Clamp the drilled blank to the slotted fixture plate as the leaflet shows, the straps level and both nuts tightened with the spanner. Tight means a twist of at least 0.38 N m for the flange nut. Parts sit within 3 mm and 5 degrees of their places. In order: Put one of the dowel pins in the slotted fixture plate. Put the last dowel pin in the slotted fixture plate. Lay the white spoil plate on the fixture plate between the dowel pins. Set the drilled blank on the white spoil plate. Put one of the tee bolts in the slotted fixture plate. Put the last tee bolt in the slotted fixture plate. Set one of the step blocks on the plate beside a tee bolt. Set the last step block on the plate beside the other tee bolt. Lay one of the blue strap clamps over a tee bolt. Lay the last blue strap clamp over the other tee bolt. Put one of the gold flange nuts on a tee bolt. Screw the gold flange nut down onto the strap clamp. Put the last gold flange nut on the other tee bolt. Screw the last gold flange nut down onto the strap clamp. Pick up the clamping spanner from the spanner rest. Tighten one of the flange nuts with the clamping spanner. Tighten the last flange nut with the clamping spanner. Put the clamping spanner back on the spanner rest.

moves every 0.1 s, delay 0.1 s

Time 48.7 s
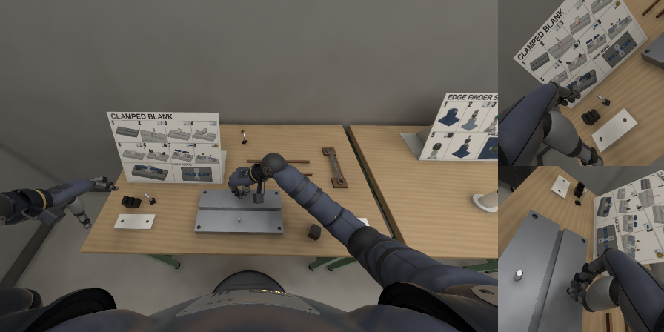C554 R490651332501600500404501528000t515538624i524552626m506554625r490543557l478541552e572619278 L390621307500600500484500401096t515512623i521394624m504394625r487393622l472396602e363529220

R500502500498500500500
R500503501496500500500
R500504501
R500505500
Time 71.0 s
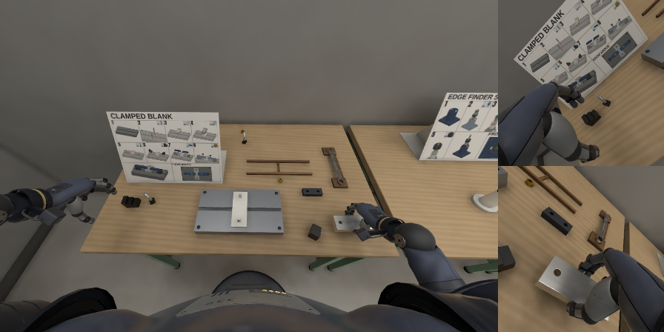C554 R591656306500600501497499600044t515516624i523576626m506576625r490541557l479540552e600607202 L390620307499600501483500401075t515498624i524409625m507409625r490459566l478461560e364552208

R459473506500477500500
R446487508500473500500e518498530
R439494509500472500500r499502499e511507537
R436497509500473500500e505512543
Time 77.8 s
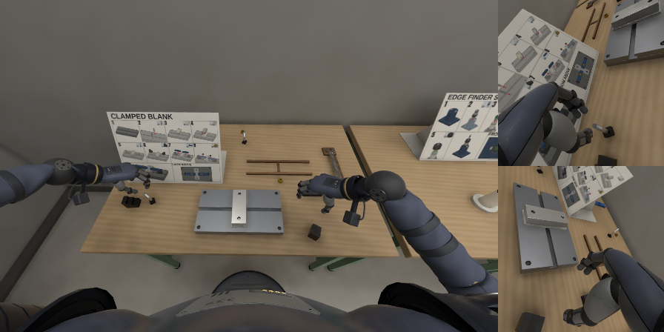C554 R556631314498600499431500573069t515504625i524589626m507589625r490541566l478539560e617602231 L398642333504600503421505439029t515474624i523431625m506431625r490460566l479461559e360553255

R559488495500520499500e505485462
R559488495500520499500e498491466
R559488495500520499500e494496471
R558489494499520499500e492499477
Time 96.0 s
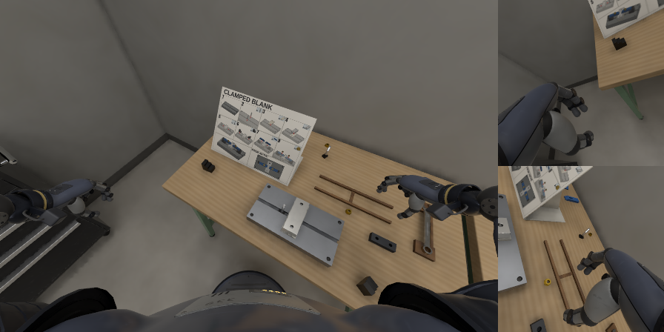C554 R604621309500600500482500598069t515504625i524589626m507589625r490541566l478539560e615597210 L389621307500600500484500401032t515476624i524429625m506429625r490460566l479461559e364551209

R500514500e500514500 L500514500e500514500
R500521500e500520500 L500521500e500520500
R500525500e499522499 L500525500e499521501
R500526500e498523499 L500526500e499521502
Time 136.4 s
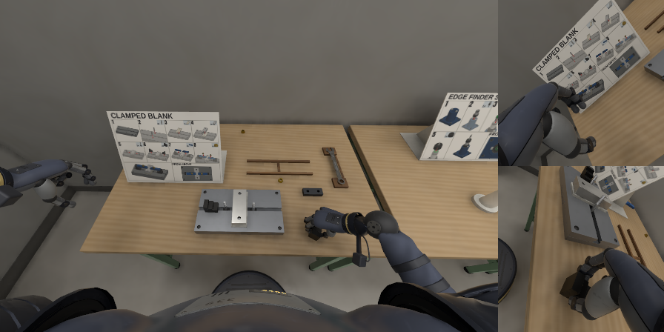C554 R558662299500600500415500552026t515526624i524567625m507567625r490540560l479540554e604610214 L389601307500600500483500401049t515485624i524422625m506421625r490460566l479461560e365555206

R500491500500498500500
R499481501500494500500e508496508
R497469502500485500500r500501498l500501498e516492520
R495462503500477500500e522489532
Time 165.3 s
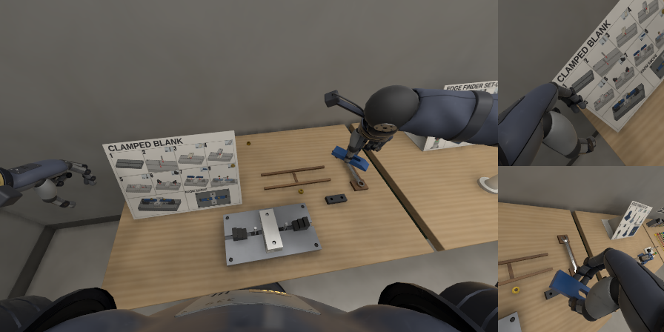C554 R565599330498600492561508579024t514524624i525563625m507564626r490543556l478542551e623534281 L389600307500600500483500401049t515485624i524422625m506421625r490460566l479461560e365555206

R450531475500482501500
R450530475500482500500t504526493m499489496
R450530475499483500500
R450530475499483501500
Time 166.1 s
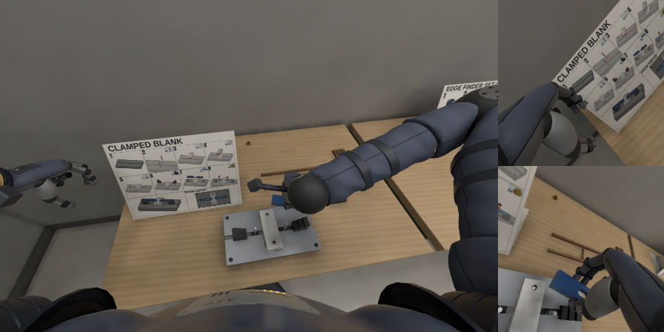C554 R522626309502600491513508599024t515524625i525562625m506564626r490543556l478542551e589548313 L390600307500600500483500401049t515485624i524422625m506421625r490460566l479461560e365555206

R452529476500483500500e444530518
R454528477500484501500e449528512
R463522481500487501500e461526505
R474516486500491501500e479529499
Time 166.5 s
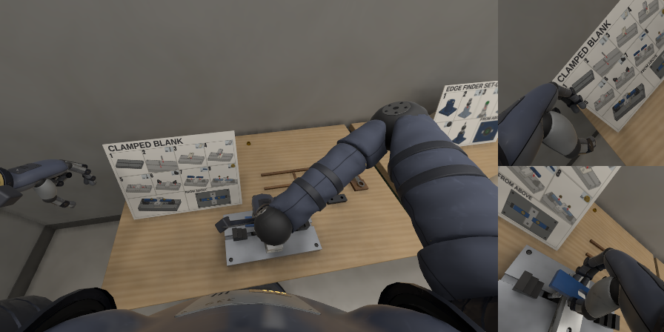C554 R503638299504600492490508599024t516523625i525563625m506563626r490543556l478542551e567561319 L390601307500600500483500401049t515485624i524422625m506421625r490460566l479461560e365555206

R487507493500495501500e494520497
hold
hold
R501499500
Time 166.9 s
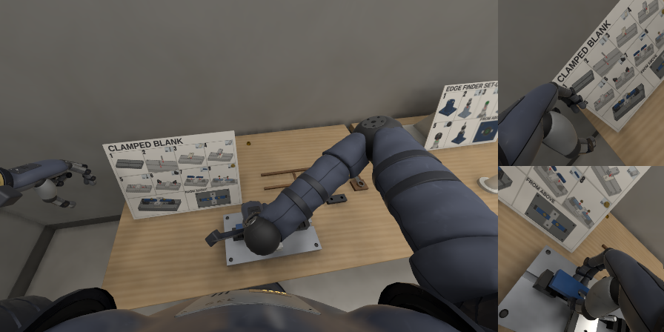C554 R499640298504600492486508599024t516523625i525563625m506563626r490543556l478542551e565566318 L390601307500600500483500401049t515485624i524422625m506421625r490460566l479461560e365555206

hold
R501501500502499499500e500505499
R501503499503497499500t503527491i496483493m500491496e501509498
R502504499503497499500
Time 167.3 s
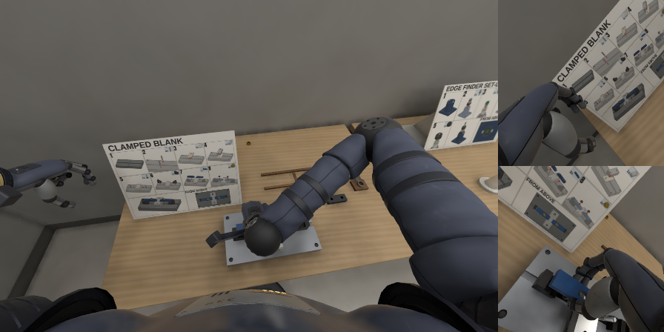C554 R499641298505600495484506599024t516523625i525563625m506563626r490543556l478542551e566568318 L390600307500600500483500401049t515485624i524422625m506421625r490460566l479461560e365555206

R502504500e503509497
R501504500501499500500e503510496
R500505499e501506498
R500504500
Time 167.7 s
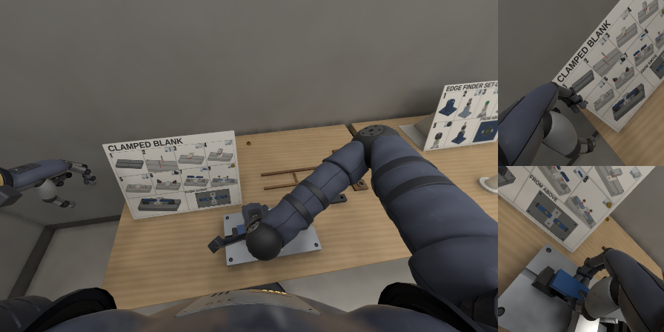C554 R500643298505600497482504598024t516524625i523563625m507563626r490543556l478542551e566571317 L390600307500600500483500401049t515485624i524422625m506421625r490460566l479461560e365555206

R500504500
R500504500
R500505499
R500505499
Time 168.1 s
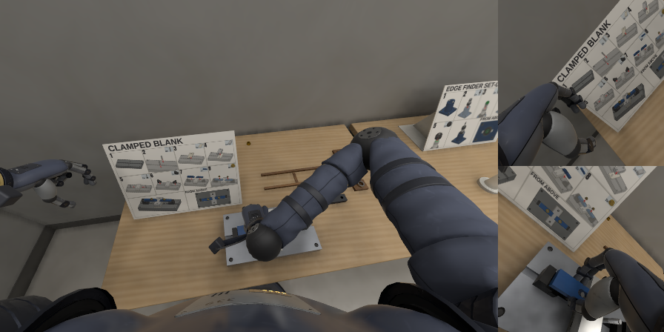C554 R500645298505600497482504598024t516524625i523563625m507563626r490543556l478542551e566572317 L390601307500600500483500401049t515485624i524422625m506421625r490460566l479461560e365555206

R500504500
R500504500
R500504500e503508497
Re504508497
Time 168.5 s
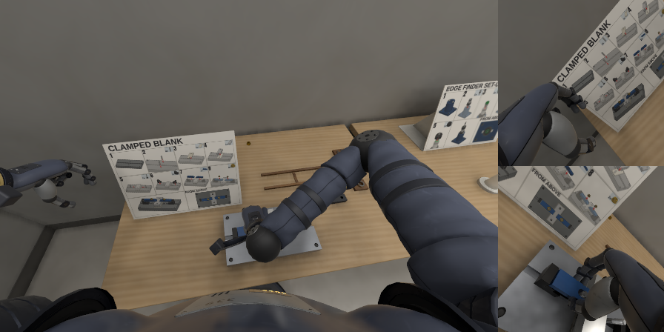C554 R499647298505600497482504598024t516523625i523563625m507563626r490543556l478542551e567574316 L390601307500600500483500401049t515485624i524422625m506421625r490460566l479461560e365555206

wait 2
R501501500t502520495i498487496m499493498
Rt500507499i500496499m500498500
Rt500499500i500501500m500501500
Rt500498500i500502500m500502500
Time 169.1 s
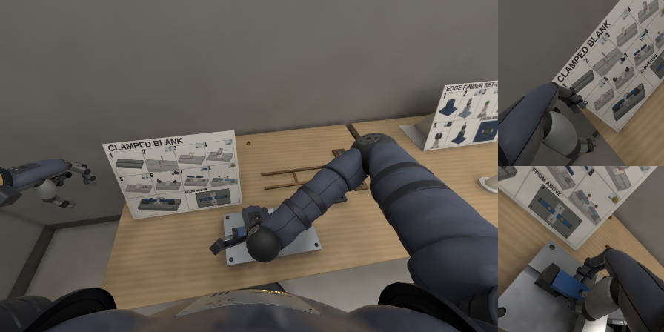C554 R500647298505600497482504598026t515522625i524564626m506564626r490543556l478542551e568575316 L390600307500600500483500401049t515485624i524422625m506421625r490460566l479461560e365555206

Rt500497500i499503500m500503500
Rt500496500i500504500m500504500
Rt500490500i500513500m500513500r500499502l500498504
Rt500489500i500516500m500516499r500498506l500499503
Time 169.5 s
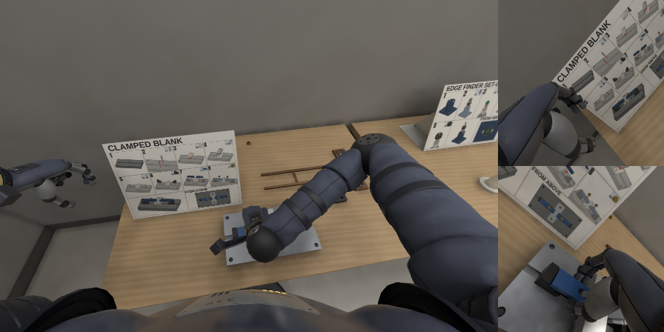C554 R500647298505600497482504598037t515517625i524570626m506570626r490542557l478541551e568575315 L390600307500600500483500401049t515485624i524422625m506421625r490460566l479461560e365555206

Rt500493500r500499504l501498506
R500500500r500499503l501499504
Rr500500502l500500503
Rr500500502l500500502
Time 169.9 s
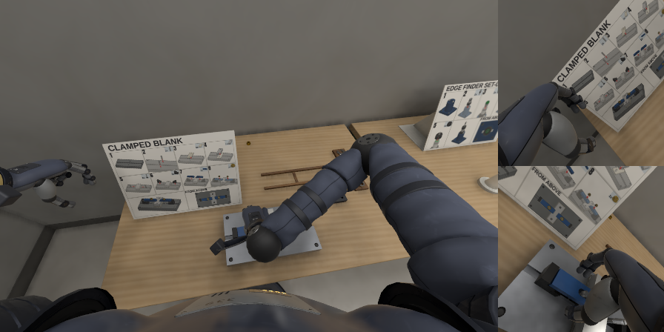C554 R500647298505600497482504598057t515510625i523582626m506583625r490541562l478539557e568575315 L390600307500600500483500401049t515485624i524422625m506421625r490460566l479461560e365555206

R500498500r500500502
R500490500r500500502l501500502
R500481500r500500502
R500479500r500500502
R500483500e499489503
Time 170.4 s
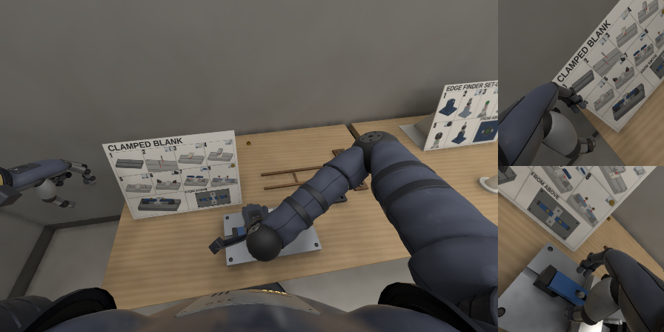C554 R500643298505600497482504598057t515510625i523582626m506583625r490541564l479539559e568573316 L390600307500600500483500401049t515485624i524422625m506421625r490460566l479461560e365555206

R500491500
R500497500
hold
hold
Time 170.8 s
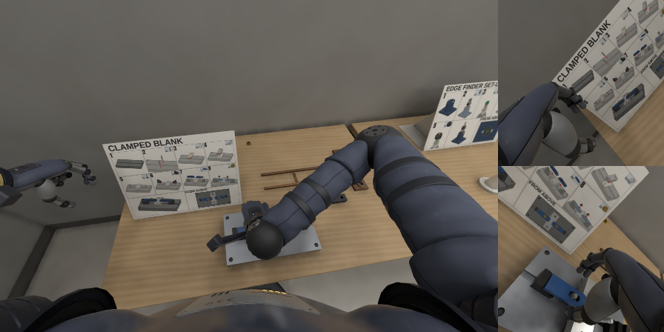C554 R500639298505600497482504598057t515510625i523582626m506583625r490541565l479540559e568571317 L390601307500600500483500401049t515485624i524422625m506421625r490460566l479461560e365555206

R503487502t500504500i500496500m500496500
R508475506t500505500
R520475516500499500500
R532483526500498500500t500509499i500496499m500496499l500500499e551469492
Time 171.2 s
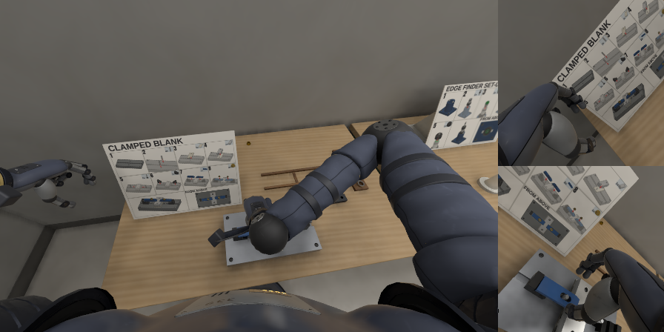C554 R502632300505600497482504598050t515514625i523579626m506579625r490541565l479540559e571567317 L390601307501600500483500401049t515485624i524422625m506421625r490460566l479461560e365555206

R542487533500497501500t499501500i500499500m500499500l500499500e562466481
R547488536501496501500e569467471
R550487535501496501500e566470462
R551486532501497500500
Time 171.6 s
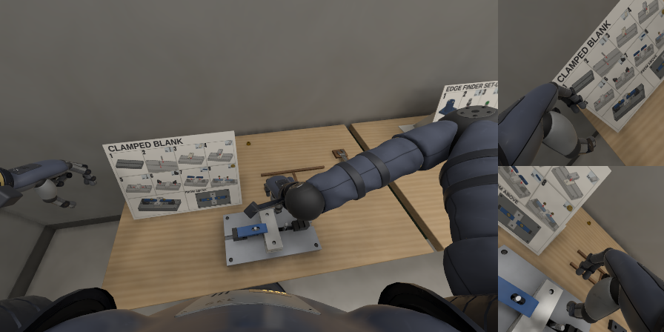C554 R523626316504600498477503597047t515516625i523578626m506578625r490541566l479539559e602550305 L389600307500600500483500401049t515485624i524422625m506421625r490460566l479461560e365555206

R552483527500497500500
R554482522500497501500
R556481517501497501500e546486436
R557480514501496501500e537494434
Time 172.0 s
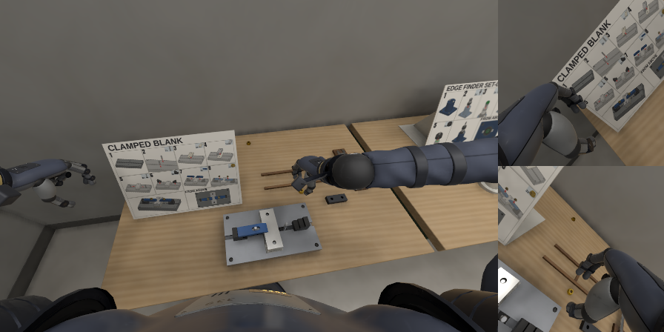C554 R546618326503600499472502596047t515516625i523578626m506578625r490541566l479539560e625543280 L390600307501600500483500401049t515485624i524422625m506421625r490460566l479461560e365555206

R557479511501496501500e530507432
R557478508500496501500
R557477505500496500500
R557477504501496500500
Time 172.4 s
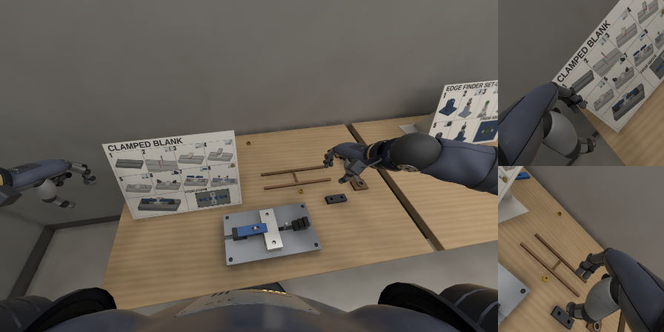C554 R570609330502600500467501594047t515515625i523578626m506578625r490541566l479539560e635547252 L389600307501600500483500401049t515485624i524422625m506421625r490460566l479461560e365555206

R557478503501496500500
R557478503500496500500
R557478503500496500500
R557478503500496500500
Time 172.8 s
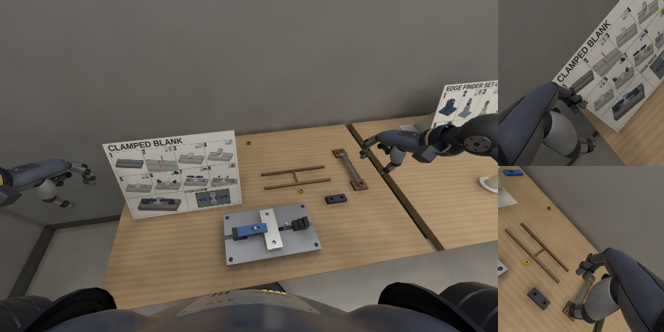C554 R592600331501600500462500593047t515515625i523578626m506578625r490541566l479539560e636552238 L389600307501600500483500401049t515485624i524422625m506421625r490460566l479461560e365555206

R557477503500496500500
R557477503500496500500
R556478503500496500500
R553479503500496500500
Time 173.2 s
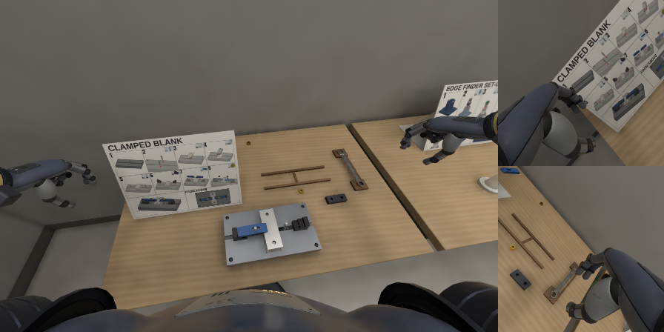C554 R617590332500600501457499590047t515515625i523578626m506578625r490541566l479539560e636554233 L390600307500600500483500401049t515485624i524422625m506421625r490460566l479461560e365555206

R542483502500497500500
R529489502500498500500
R515494501
hold
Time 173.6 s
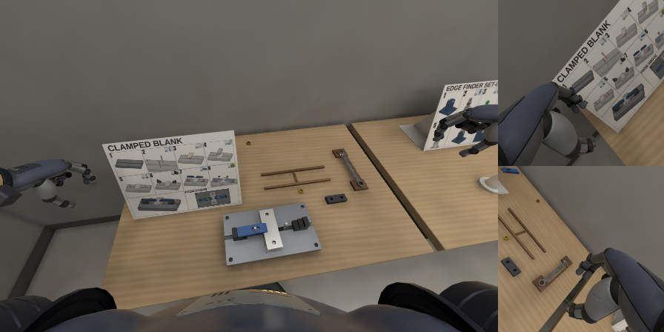C554 R633584332499600501453498588047t515515625i523578626m506578625r490541566l479539560e636552236 L389600307500600500483500401049t515485624i524422625m506421625r490460566l479461560e365555206

hold
hold
hold
B500500504
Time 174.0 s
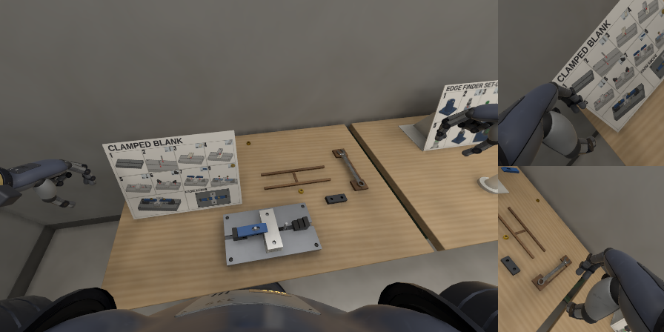C554 R633584332500600501453499588047t515515625i523578626m506578625r490541566l479539560e636552236 L390600307500600500483500401049t515485624i524422625m506421625r490460566l479461560e365555206

B500500511
B500500520
B500500527
R498499501 L499500499 B500500535
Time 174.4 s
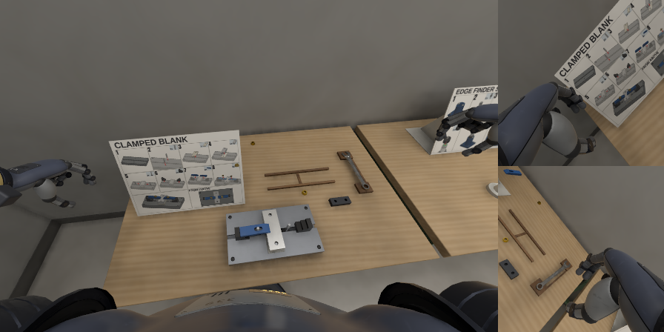C554 R633584332499600501453499589047t515515625i523578626m506578625r490541566l479539560e636552236 L389600307500600500483500401049t515485624i524422625m506421625r490460566l479461560e365555206

L499500499 B500500542
R499500501 B500500549
B500500555
L499500500 B500500562
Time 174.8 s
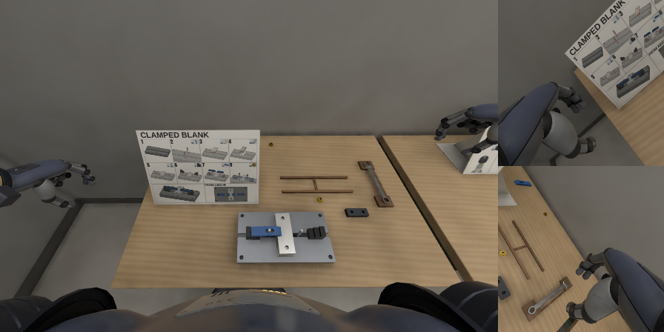C554 R633584333499600501453499589047t515515625i523578626m506578625r490541566l479539560e636552236 L389600307500600500483500401049t515485624i524422625m506421625r490460566l479461560e365555205

B500500567
L499500499 B500500571
R499499501 B500500575
B500500578
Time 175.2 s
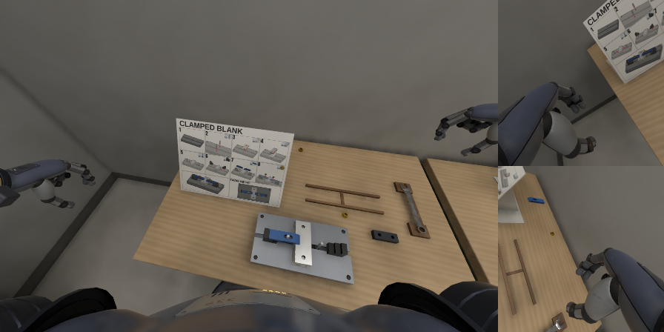C554 R633584333499600501453499589047t515515625i523578626m506578625r490541566l479539560e636552236 L389600306500600500483500401049t515485624i524422625m506421625r490460566l479461560e365555205

B500500581
B500500583
B500500584
B500500584
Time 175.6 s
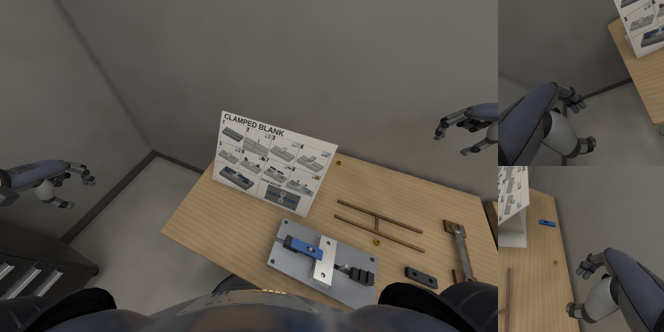C554 R633584333499600501453499589047t515515625i523578626m506578625r490541566l479539560e636551236 L389600306500600500483500401049t515485624i524422625m506421625r490460566l479461560e365555205

B500500584
B500500583
B500500581
B500500578
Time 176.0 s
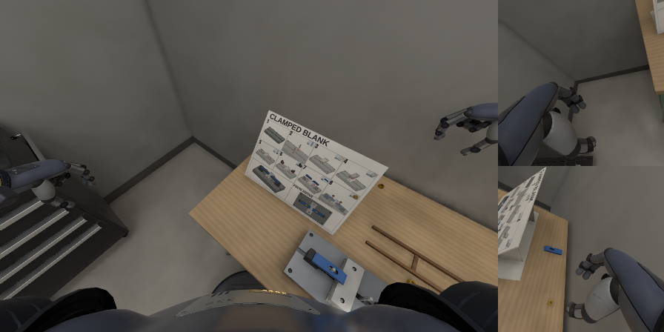C554 R633584333500600501453499589047t515515625i523578626m506578625r490541566l479539560e637551232 L389600306501600500483500401049t515485624i524422625m506421625r490460566l479461560e365555209

B500500574
R500500499 B500500570
B500500565
B500500559
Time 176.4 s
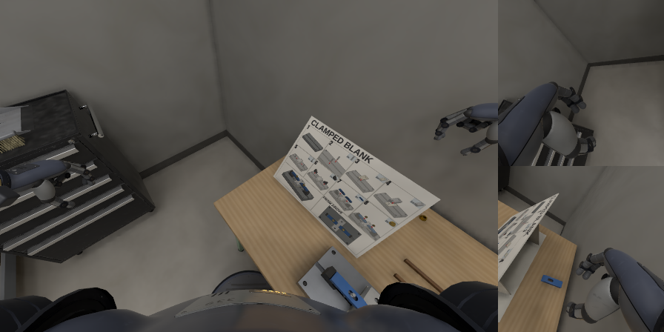C554 R633584333500600501453499589047t515515625i523578626m506578625r490541566l479539560e636552236 L389600306501600500483500401049t515485624i524422625m506421625r490460566l479461560e365555205

B500500553
B500500547
R501500499 L501500500 B500500540
L501500501 B500500533
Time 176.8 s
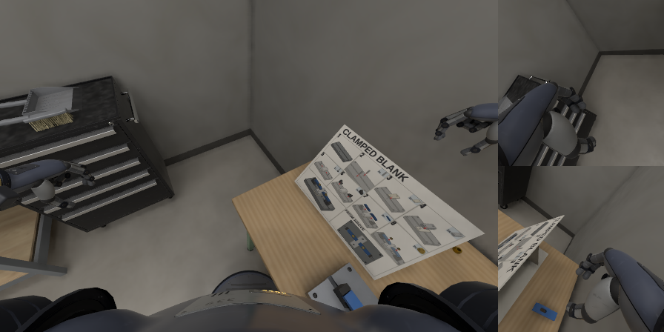C554 R633584333500600501453499588047t515515625i523578626m506578625r490541566l479539560e636552236 L389600306501600500483500401049t515485624i524422625m506421625r490460566l479461560e366555205

B500500525
B500500517
R501500499 L501500501 B500500509
hold
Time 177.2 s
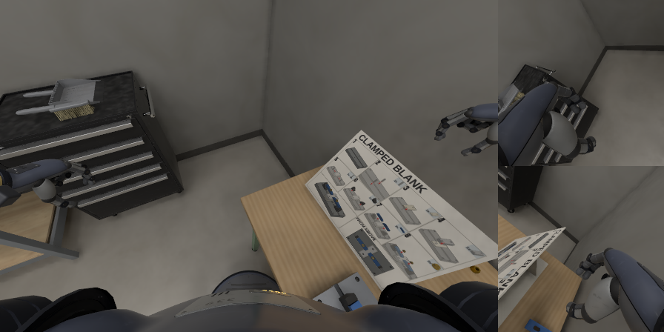C554 R633584333500600501453499589047t515515625i523578626m506578625r490541566l479539560e637552235 L389600307501600500483500401049t515485624i524422625m506421625r490460566l479461560e365555206

R501500499
hold
R500500500
hold
hold
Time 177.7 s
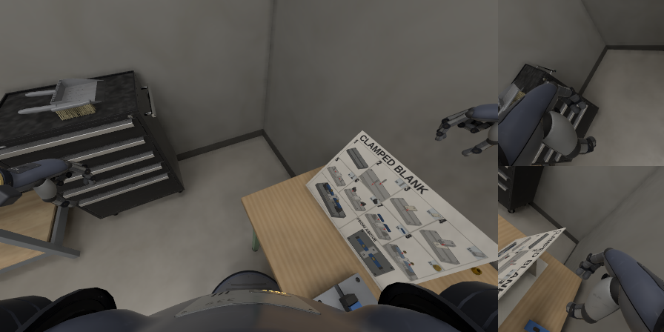C554 R633584332500600501453499589047t515515625i523578626m506578625r490541566l479539560e636552236 L390600307500600500483500401049t515485624i524422625m506421625r490460566l479461560e365555206

R516506496500502500500
R532513493500503500500
R540518491500504500500
R540522491500505500500
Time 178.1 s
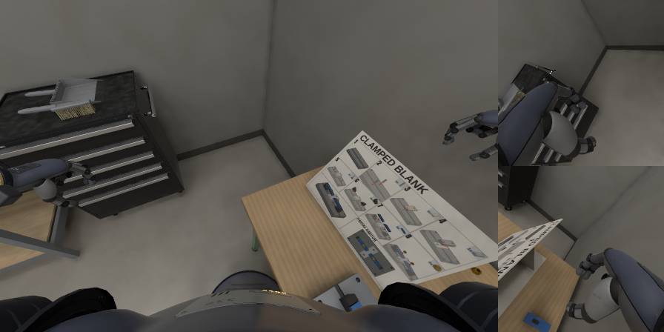C554 R644588330499600501457499590047t515515625i523578626m506578625r490541566l479539560e636552234 L390600307500600500483500401049t515485624i524422625m506421625r490460566l479461560e365555206

R533529492501504500500
R524535494501503500500
R515539496
R508541498
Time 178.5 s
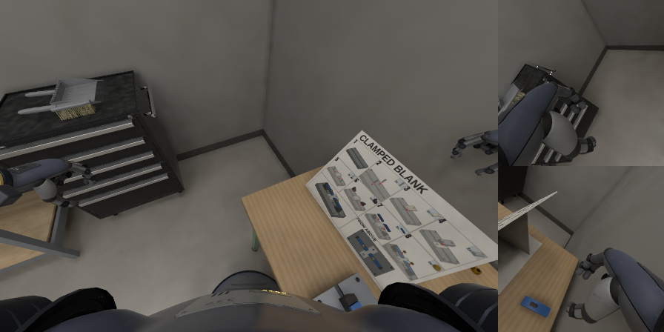C554 R655603327499600502461498592047t515515625i523578626m506578625r490541566l479539560e636552234 L390600307500600500483500401049t515485624i524422625m506421625r490460566l479461560e365555206

R503543499
R501543500
R500543501
R499543500
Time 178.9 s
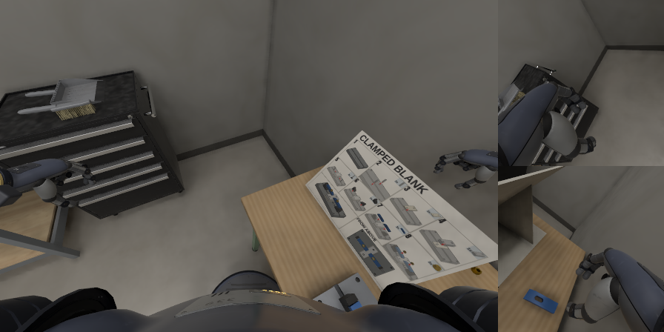C554 R656621327499600502461498592047t515515625i523578626m506578625r490541566l479539560e636552237 L390600307500600500483500401049t515485624i524422625m506421625r490460566l479461560e365555206

R499542500
R500542500
R501543500
R501542500
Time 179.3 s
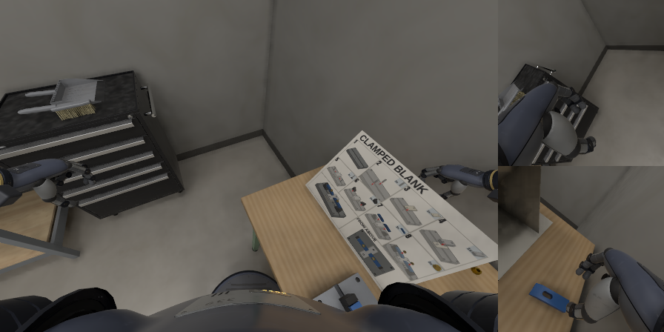C554 R656640327499600502461498592047t515515625i523578626m506578625r490541566l479539560e636552247 L390600307500600500483500401049t515485624i524422625m506421625r490460566l479461560e365555206

R500533500
R499524500
R499517499
hold
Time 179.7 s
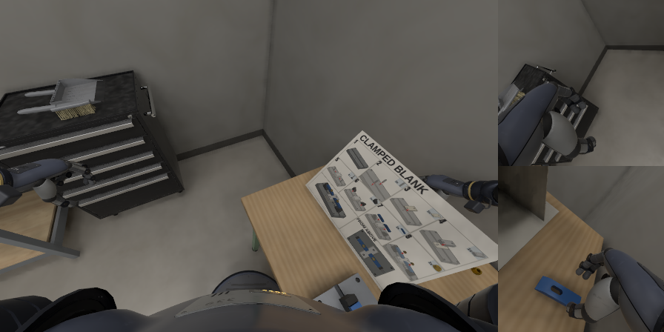C554 R656652327499600502461498592047t515515625i523578626m506578625r490541566l479539560e635557252 L390600307500600500483500401049t515485624i524422625m506421625r490460566l479461560e365555206

R500502499
R500500500
hold
hold
